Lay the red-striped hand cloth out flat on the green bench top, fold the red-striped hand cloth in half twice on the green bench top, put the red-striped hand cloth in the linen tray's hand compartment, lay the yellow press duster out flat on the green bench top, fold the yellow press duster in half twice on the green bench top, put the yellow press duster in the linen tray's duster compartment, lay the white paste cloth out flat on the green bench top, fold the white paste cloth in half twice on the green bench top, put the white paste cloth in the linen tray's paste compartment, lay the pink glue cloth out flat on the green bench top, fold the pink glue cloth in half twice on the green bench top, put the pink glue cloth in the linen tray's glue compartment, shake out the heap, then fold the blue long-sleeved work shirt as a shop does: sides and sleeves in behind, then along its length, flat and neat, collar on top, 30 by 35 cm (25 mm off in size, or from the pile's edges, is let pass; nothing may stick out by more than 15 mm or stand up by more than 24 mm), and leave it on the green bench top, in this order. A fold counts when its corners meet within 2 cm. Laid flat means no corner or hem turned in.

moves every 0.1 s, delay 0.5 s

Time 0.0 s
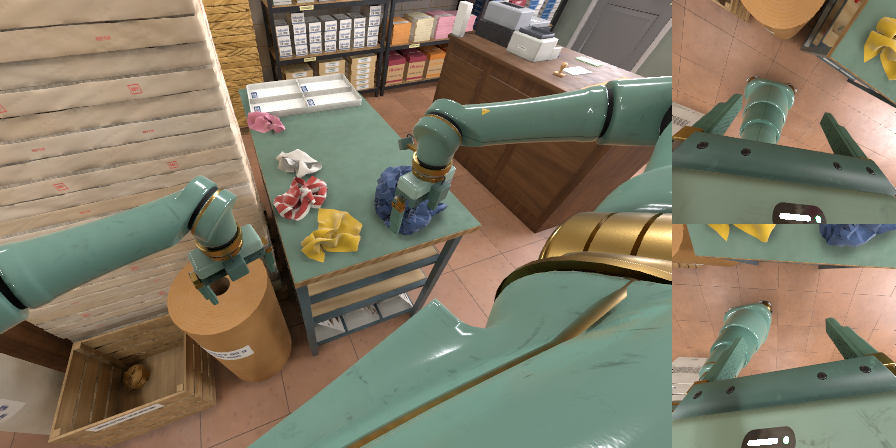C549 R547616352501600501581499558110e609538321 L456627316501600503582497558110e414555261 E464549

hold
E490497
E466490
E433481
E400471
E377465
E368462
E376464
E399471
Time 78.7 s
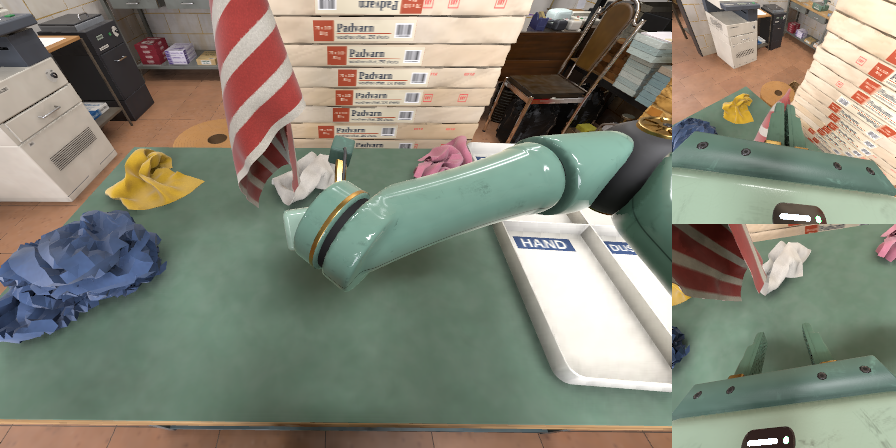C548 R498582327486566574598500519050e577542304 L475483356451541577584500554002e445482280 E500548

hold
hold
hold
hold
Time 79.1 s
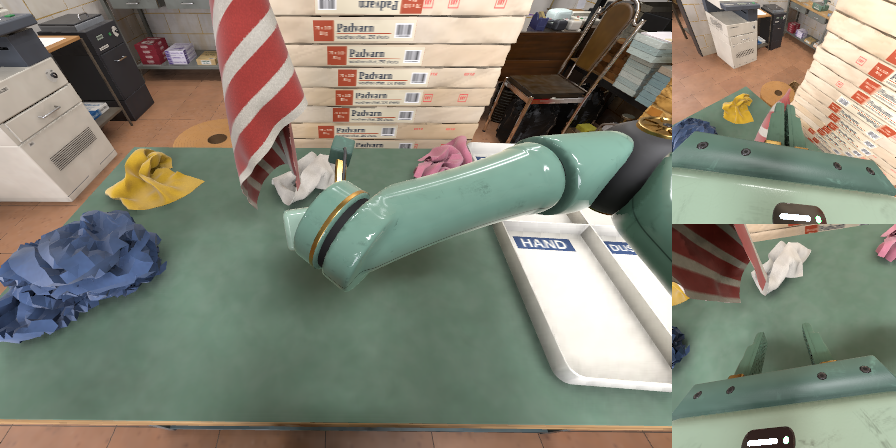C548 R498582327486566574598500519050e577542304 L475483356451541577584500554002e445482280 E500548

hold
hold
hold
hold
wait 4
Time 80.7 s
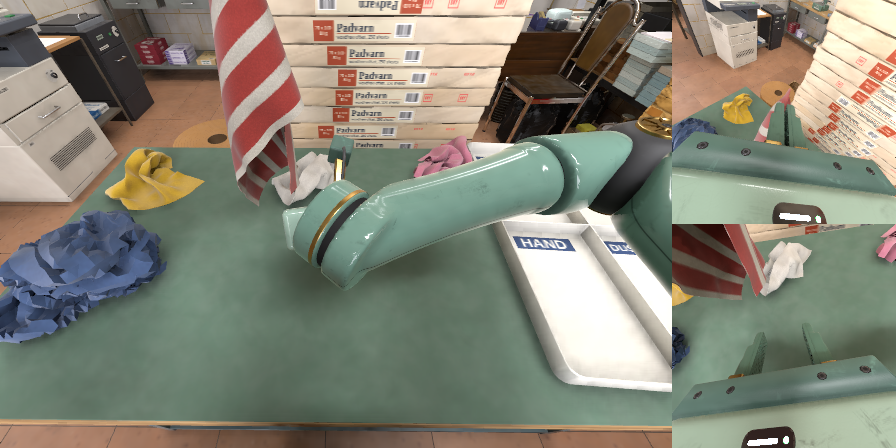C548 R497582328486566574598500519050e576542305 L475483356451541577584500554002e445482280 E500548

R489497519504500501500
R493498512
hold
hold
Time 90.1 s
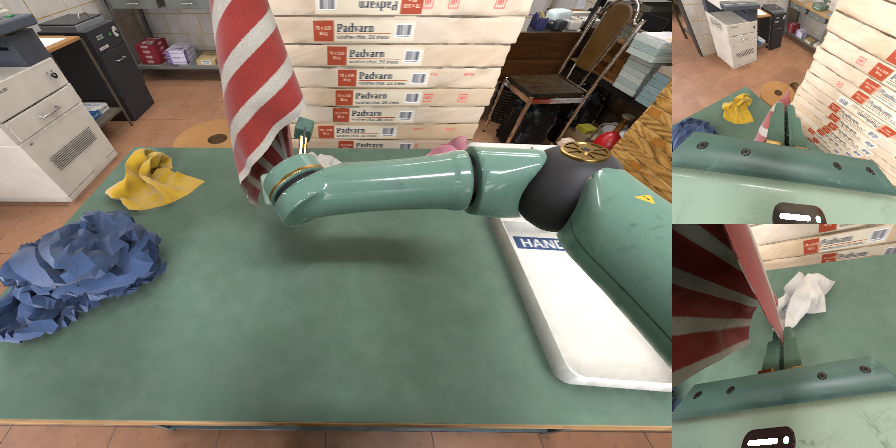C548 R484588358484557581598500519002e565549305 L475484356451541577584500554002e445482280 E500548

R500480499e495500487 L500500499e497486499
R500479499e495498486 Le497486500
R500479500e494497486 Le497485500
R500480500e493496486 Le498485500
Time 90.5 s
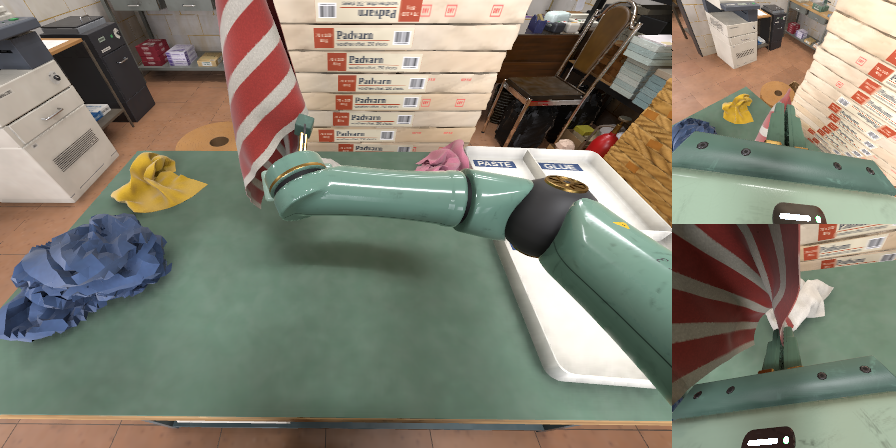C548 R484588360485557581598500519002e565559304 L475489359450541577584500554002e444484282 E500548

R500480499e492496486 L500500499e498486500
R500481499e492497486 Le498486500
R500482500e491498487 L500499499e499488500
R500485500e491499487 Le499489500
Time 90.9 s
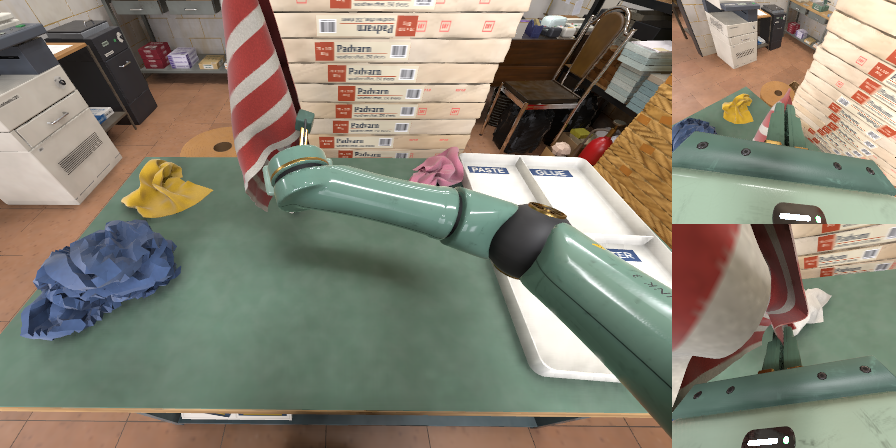C548 R484588363485557581598500519002e563568302 L475498362450541577584500554002e443487285 E500548

R500488500e491502488 Le499491500
R500490499e490504488 L500498499e500493500
R500493499e489508488
R500496500500500500500e489510489
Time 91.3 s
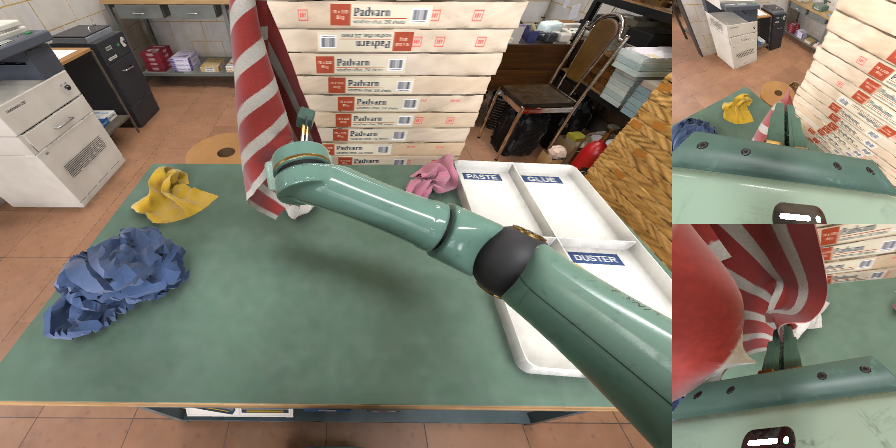C548 R484589367484557581598500519002e560576300 L475507365450541577584500554002e442489288 E500548

hold
hold
hold
R500499499
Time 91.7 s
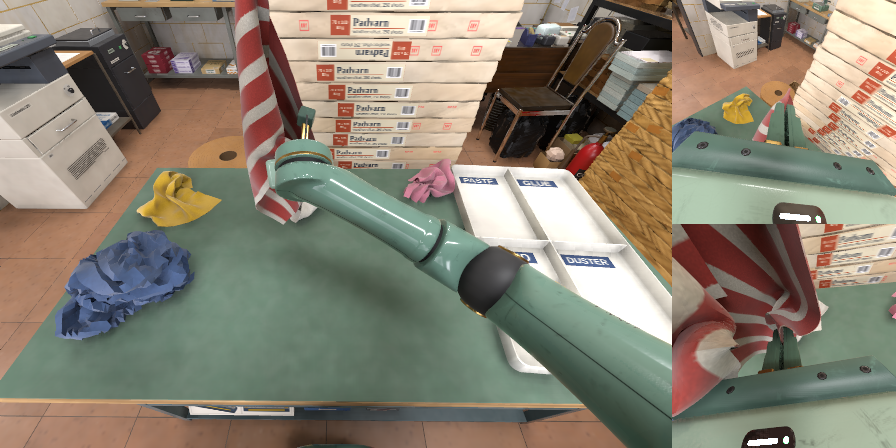C548 R484589369484557581598500519002e556581296 L475512367450541577584500554002e442490290 E500548

hold
hold
R508496498500498497500 L499504498497504503500
R517492497499495494500 L497509497495509506500
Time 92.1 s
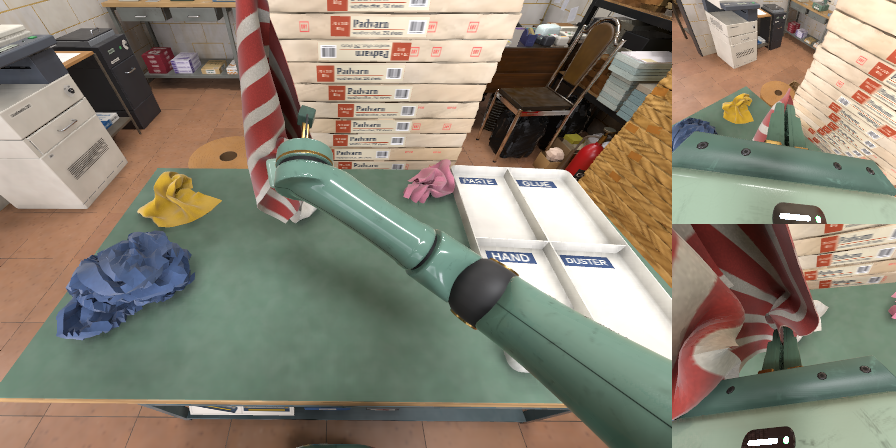C548 R484589369484557581598500519002e554584293 L475512367451541577584500554002e442490290 E500548

R521491497498494492500 L497511497494511507500
R521491498498494492500 L496510497494510507500
R521490498499494492500 L497510497494510507500
R521489497499494493500 L498511497494511507500
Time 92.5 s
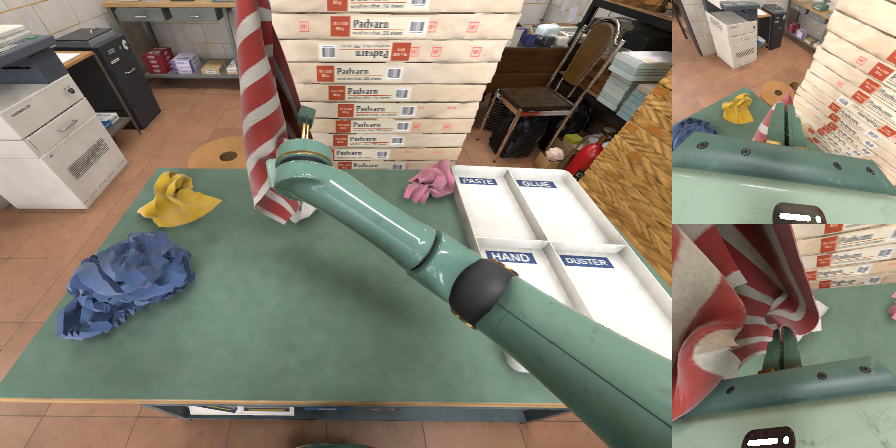C548 R484589369484557581598500519002e554584293 L475512367451541577584501554002e442490290 E500548

R520490497498494493500 L497511497494511507500
R520491497498495492500 L496511497494510507500
R520490496499495492500 L496510497494510507500
R520490496499494492500 L497510498494511508500
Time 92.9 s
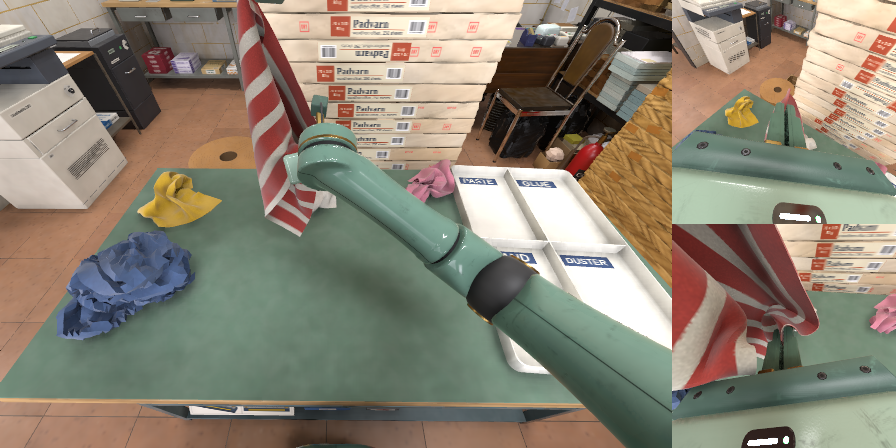C548 R493586368484560578595489528002e560584294 L473517366459543580591514539002e435492291 E500548

R520490496498494493500 L497510497495511508500
R520491496498494493500 L497511497495511507500
R521491496498494492500 L496511496494511507500
R521490496499494492500 L497511496494511507500
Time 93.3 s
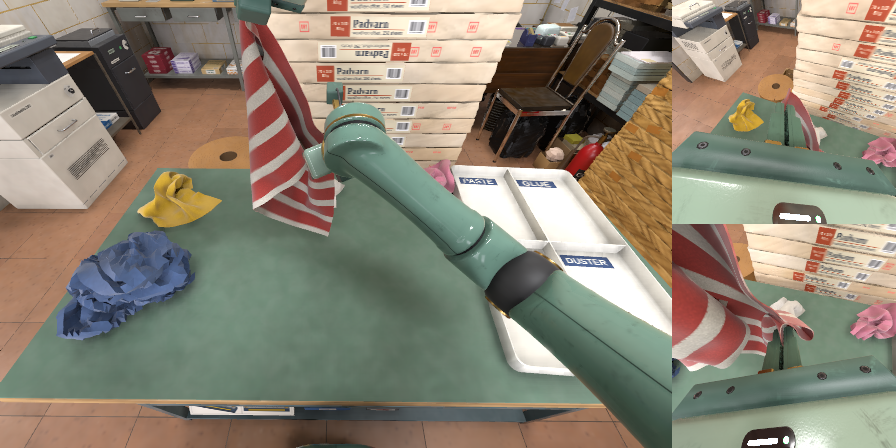C548 R502582366484564576591480536002e566582295 L472521366467547582594526523002e428495292 E500548

R520490497499495493500 L497510496494511507500
R520491497498495493500 L497511497494510507500
R520491497498494492500 L497512497494510507500
R521492497498494492500 L497511497494511507500
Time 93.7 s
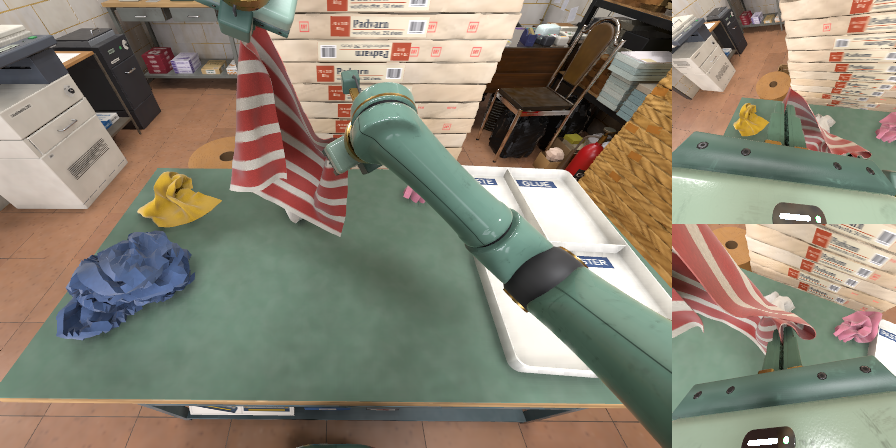C548 R511577364485567572584470546002e574580296 L470527365476551583592539503002e420500292 E500548

R521492496498494492500 L496510497494511507500
R521491496499494493500 L496511497494511507500
R521490497499494493500 L496511497495511507500
R522491497498495492500 L497511497494511507500
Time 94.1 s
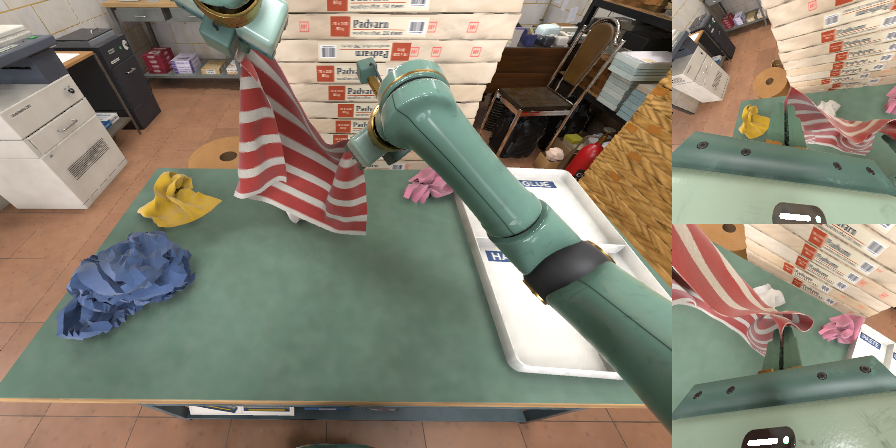C548 R519574363486570570577463552002e579578297 L469531364482555582587547487002e415502292 E500548

R521491497498495492500 L497511497494511508500
R520491497499494492500 L497511497494511508500
R520492496499494493500 L497511497494510507500
R520492496498494493500 L498511497494510507500
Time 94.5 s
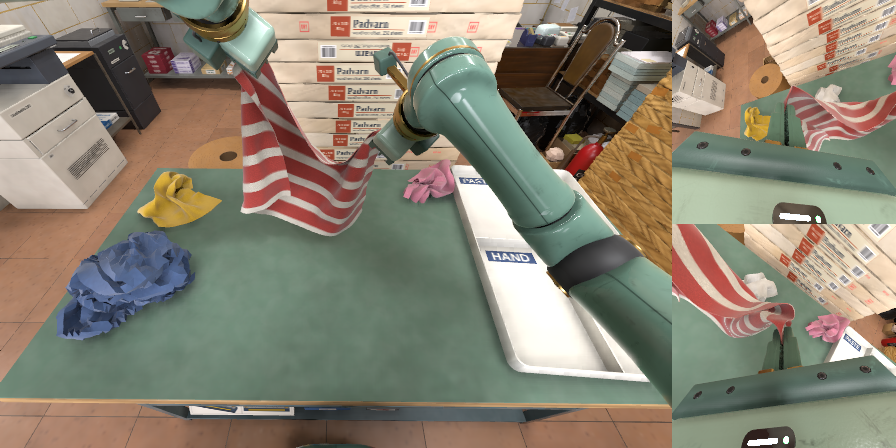C548 R528571362487573568567456560002e585574297 L468536363489561579578554469002e410506292 E500548

R521491496498494492500 L498511497495511507500
R520490496498494492500 L497511497495511507500
R520491496498494493500 L496511497494511507500
R521491497499495493500 L495511496494511507500
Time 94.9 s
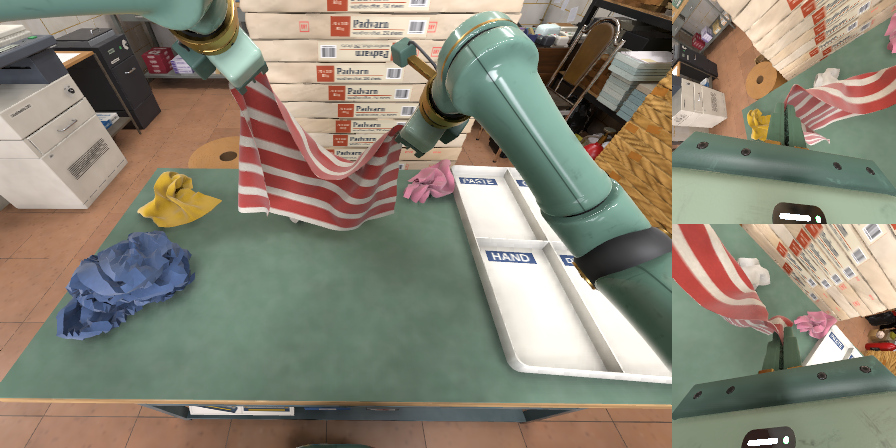C548 R538567360491576565555450567002e593569297 L467541362495567574564559451002e406511291 E500548

R522491497499495492500 L496511496494510507500
R521490496499494492500 L496511497494510507500
R521490496498494493500 L496511497494511507500
R521491496498494493500 L497511497494511507500
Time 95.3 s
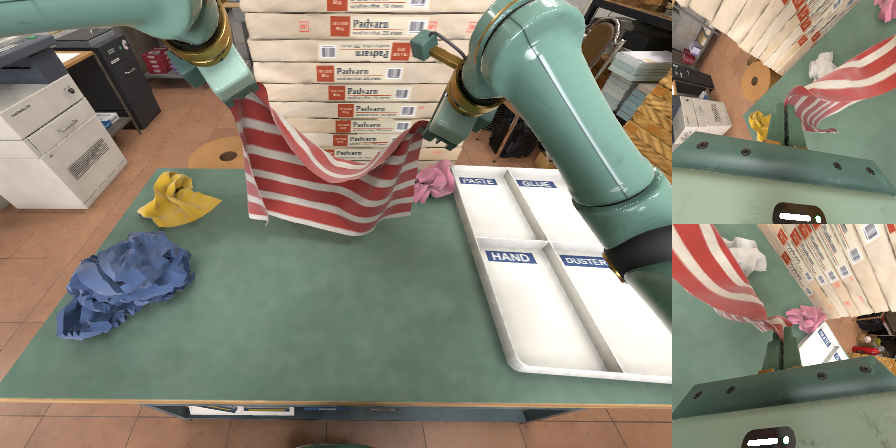C548 R545563359493578562544446572002e598565296 L466545362499572569551560438002e404513291 E500548

R520490496498494492500 L497511497494511508500
R519492497499495493500 L496510497495510507500
R511495498499497496500 L497506498497506504500
hold
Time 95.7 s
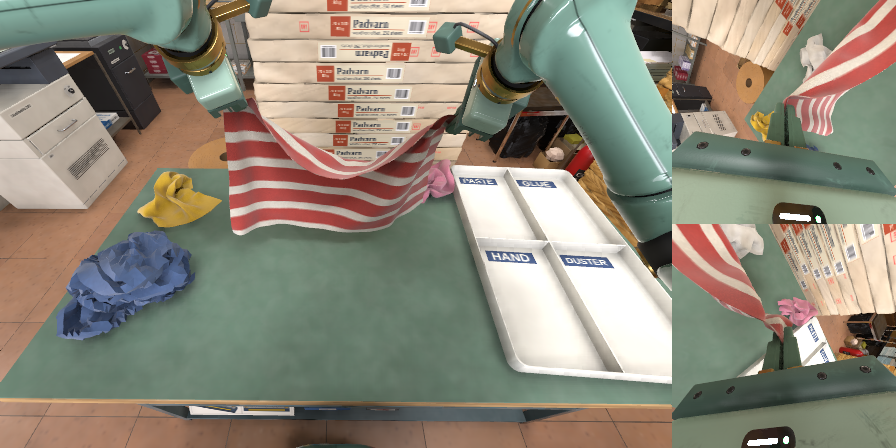C548 R554560358497579561532443576002e604561294 L465551361501578562534558426002e402516291 E500548

R500499499
hold
hold
hold
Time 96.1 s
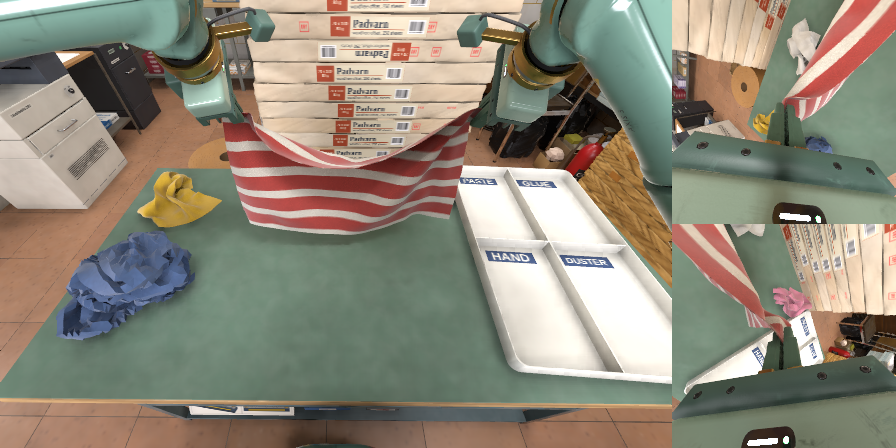C548 R563557356500581559520442579002e609557292 L464555360502583556516555418002e401518291 E500548

L500499499
hold
L500499499
hold
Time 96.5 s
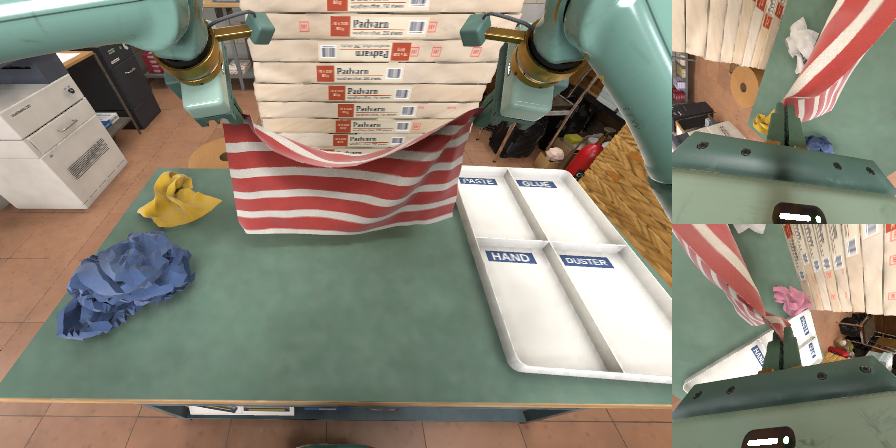C548 R563556356500581558519443580002e609556292 L464555360502583556516555418002e401519291 E500548

L500499499
hold
hold
hold
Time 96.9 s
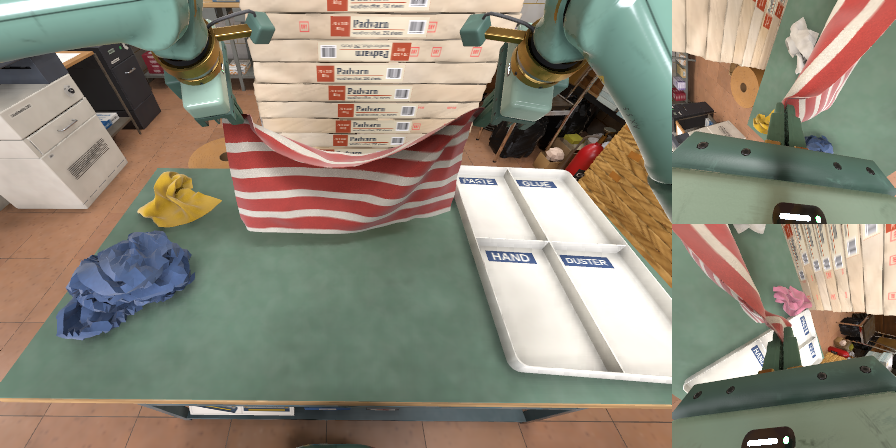C548 R563556356500581558519443580002e609556292 L464555360502583556516555418002e401519291 E500548

hold
R500504507500499499500e492509503 L497504507500501501500
R499508514500498498500 L494508514500502502500
R498511518500497498500 L493511518500503502500
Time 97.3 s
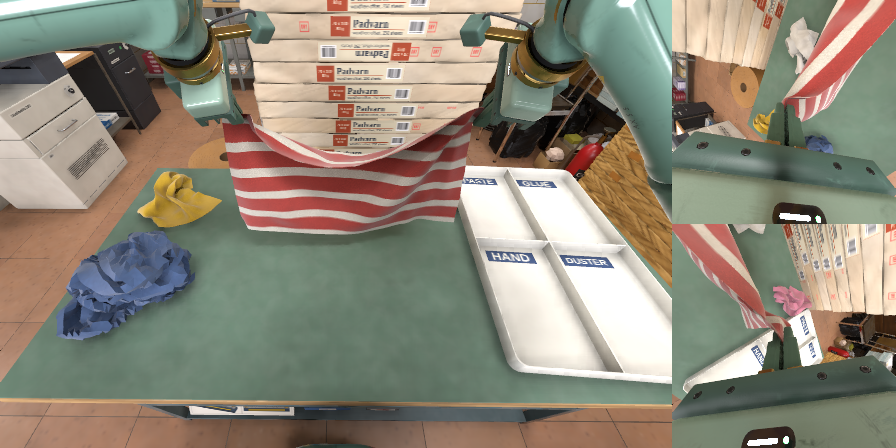C548 R563556356500581558519443580002e609556292 L464555360502583556516555418002e401519291 E500548

R498511517 L493512518500503502500
R499511516501498498500 L493511517
R499512516501497498500 L493510517501502501500
R498512517501497498500 L493511517501503502500
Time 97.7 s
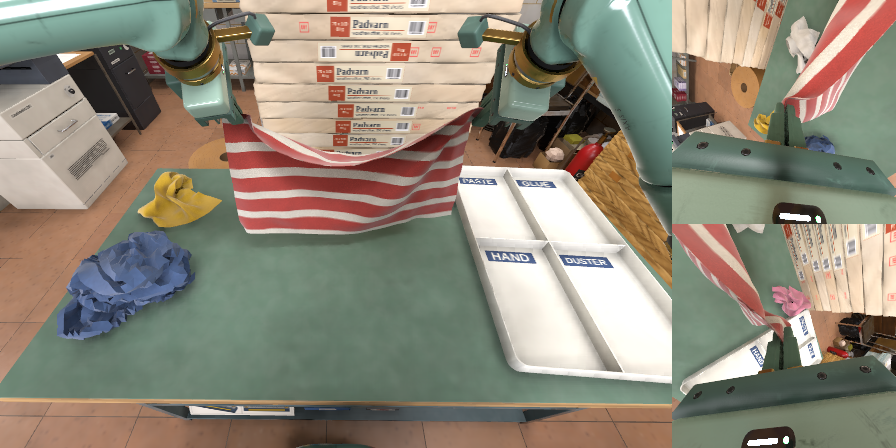C548 R563558359500581558518443580002e608558293 L463556362502583556514555418002e401519292 E500548

R498512516 L493512515500503502500
R498512509500499499500 L495513508
R499513501 L498513501
R500514497 L500515497
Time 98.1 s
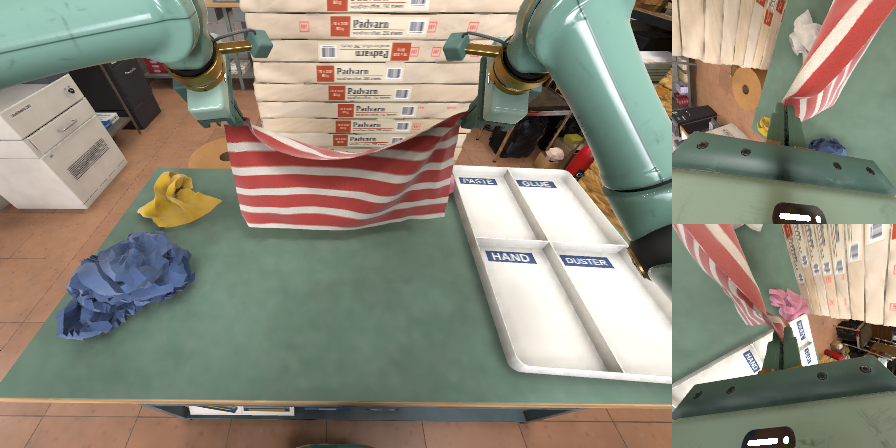C548 R562563367500581558513442581002e601564295 L459562370502583555510555417002e402525294 E500548

R500514497 L500515497
R500514497 L500516497
R500516496 L500515497
R501515491e504514491 L501514491
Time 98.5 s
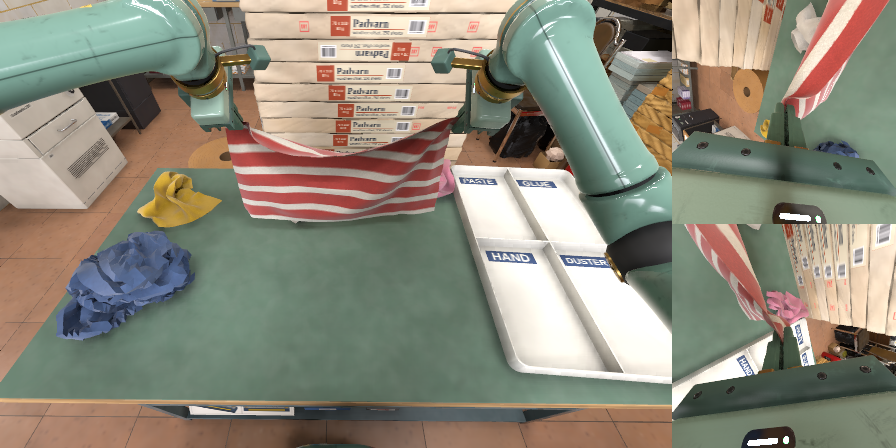C548 R561568371500581558510442581002e599566295 L457567375502584555507555417002e402528294 E500548

R501514486 L501514485
R502514483 L501514482
R501514483 L501513483e493501495
R500514484 L500514483
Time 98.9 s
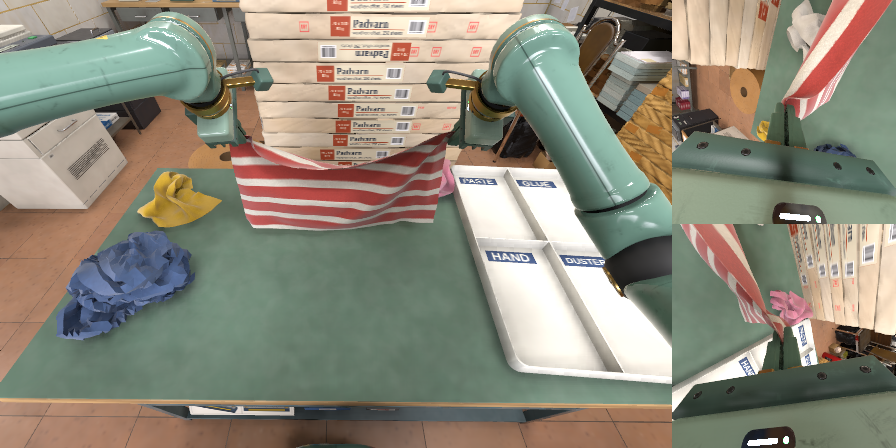C548 R561575370500581558510442581002e600570293 L458574374502583555507555417002e401531294 E500548

R500514484 L499515483
R499514483 L499515483
R499514483 L500514483
R499516481 L500516481
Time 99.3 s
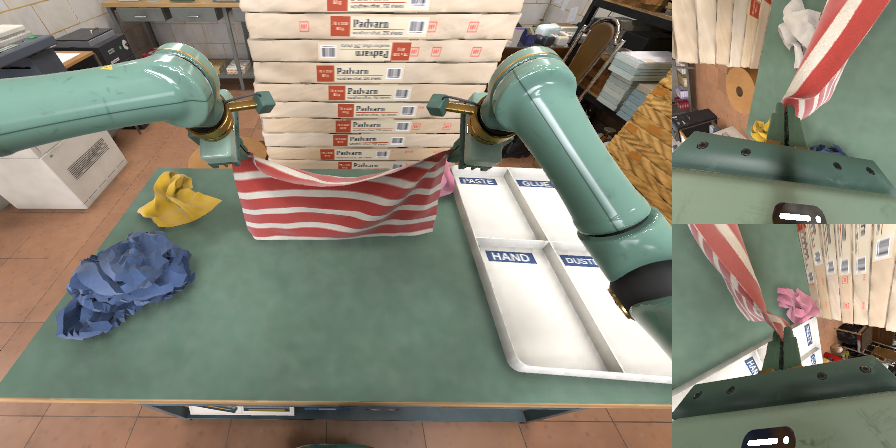C548 R562582364501581559510442581002e603576288 L458581367502583555507555417002e398534293 E500548

R500519480 L500518479
R500521479 L500520479
R500520478e507514481 L500520479
R499520478 L499521478
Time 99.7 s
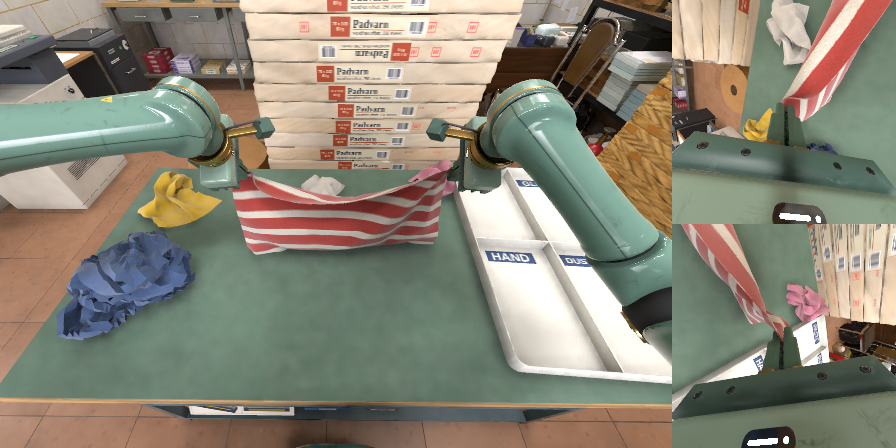C548 R562588357500581559510442581002e607580282 L458587360502583555507555417002e395536291 E500548

R499521479500500500500 L499521478
R499521479 L500522478
R499521479 L500522478
R500521478 L500521479
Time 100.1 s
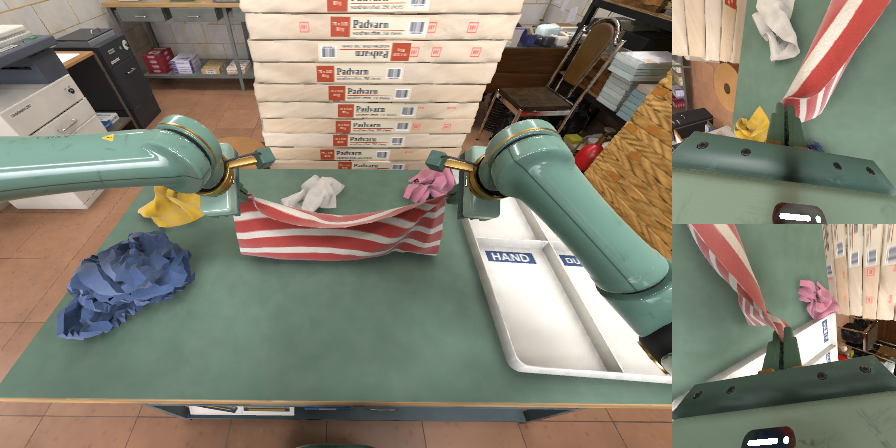C548 R562596349501581559510442581002e610584277 L458595353502583555507555417002e393539289 E500548

R501521478 L500520479
R501521478 L500520478
R500521479 L499520478
R500519479 L499519479
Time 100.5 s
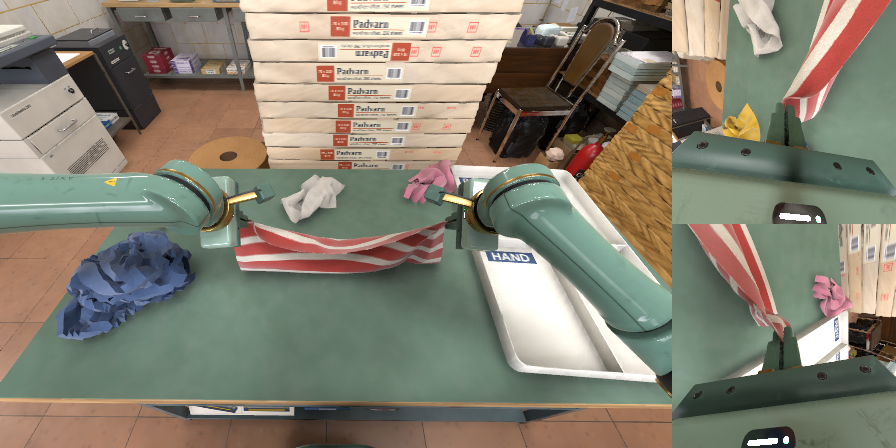C548 R561605340500581559510442581002e613589268 L458604343502583555507555417002e391544287 E500548

R499517480 L500516481e499508498
R499516482 L500515482
R500516483 L500515482
R500515483 L499516482
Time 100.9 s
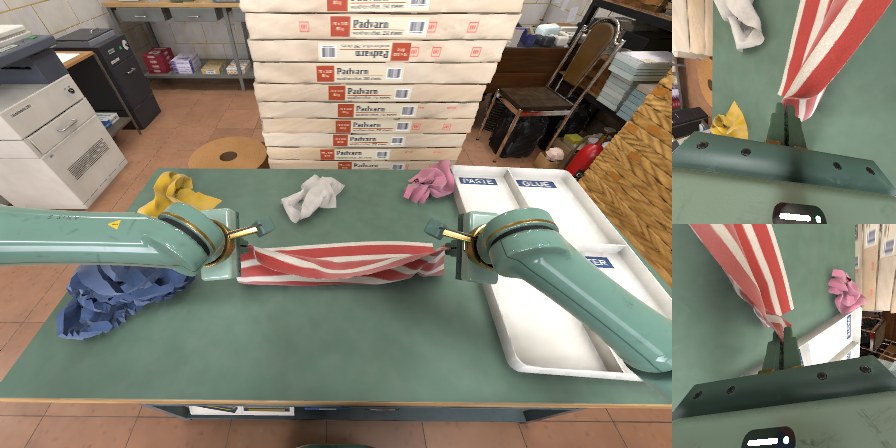C548 R561614331500581559510442581002e616591259 L458613334502583555507555417002e389549285 E500548

R500514482 L499516482
R500514482 L500516482
R500515482 L500515483
R499516482 L500515483
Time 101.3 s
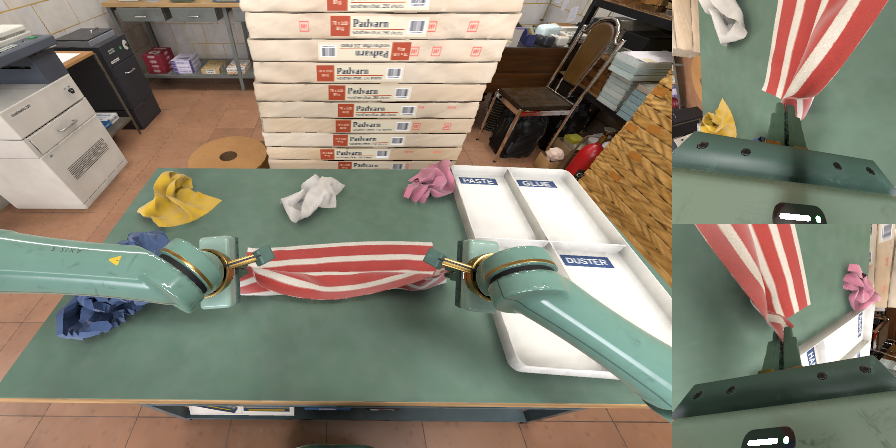C548 R561622322500581559510442581002e619593250 L458620325502583555507555417002e388555283 E500548

R499516482 L500515482
R499516482 L500515481
R500515483 L500515482
R500513484 L500513483e502509497
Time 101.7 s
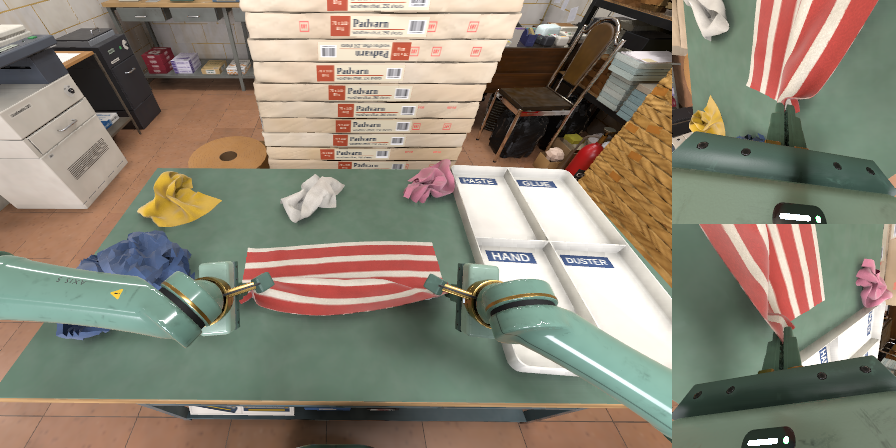C548 R561628316500581559510442581002e621593245 L457627319502583555507555417002e388559281 E500548

R500511485 L500511485
R500510485 L500510486
R500510484 L500510486
R500509484 L500509486
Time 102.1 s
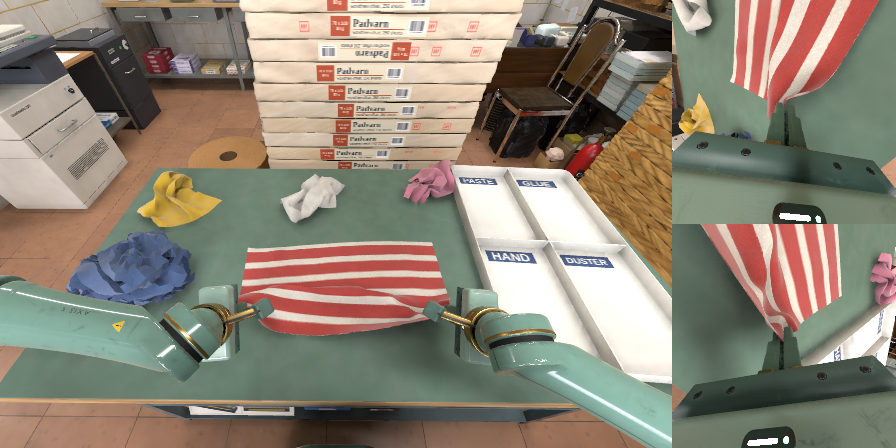C548 R561634308500581559510442581002e622593239 L457633311502583555507555417002e388564279 E500548

R499509485 L499509485
R499510485 L499509485
R500510486 L500509487
R501506491 L501506492
